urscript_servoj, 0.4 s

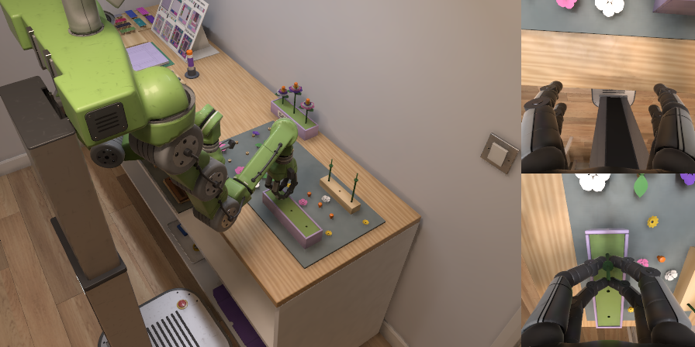R joints -16 26 -22 108 123 145 140, 483 -79 90, 0 0 -100, 100 -2 0, 1, tips 18 -9 146, 18 9 147, -18 6 146, -18 -6 146. L joints -30 -36 47 101 121 147 -119, 311 66 117, 0 0 -100, 0 -100 0, 126, tips 18 74 147, 18 -74 147, -18 -74 147, -18 74 147. Torso joints 816. Base. Camera -178 -898 1180, 42 59 -69, 82 -57 0
servoj([-0.2855, 0.4560, -0.3912, 1.8772, 2.1408, 2.5247, 2.4456]) # right
rq_move(252) # right
set_thumb([0.018, -0.009, 0.146]) # right
set_index([0.018, 0.009, 0.147]) # right
set_middle([-0.018, 0.006, 0.146]) # right
set_ring([-0.018, -0.006, 0.146]) # right
servoj([-0.5216, -0.6289, 0.8228, 1.7625, 2.1100, 2.5599, -2.0808]) # left
rq_move(0) # left
set_thumb([0.018, 0.074, 0.147]) # left
set_index([0.018, -0.074, 0.147]) # left
set_middle([-0.018, -0.074, 0.147]) # left
set_ring([-0.018, 0.074, 0.147]) # left
set_torso([0.816])
set_base([0.000, 0.000, 0.0000])

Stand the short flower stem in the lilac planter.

servoj([-0.2855, 0.4536, -0.3898, 1.8678, 2.1579, 2.5028, 2.4626]) # right
rq_move(255) # right
set_thumb([0.018, -0.003, 0.144]) # right
set_index([0.021, 0.001, 0.143]) # right
set_middle([-0.018, 0.000, 0.143]) # right
set_ring([-0.018, -0.001, 0.143]) # right
servoj([-0.5205, -0.6276, 0.8234, 1.7605, 2.1098, 2.5605, -2.0823]) # left
set_base([0.000, 0.000, -0.0002])
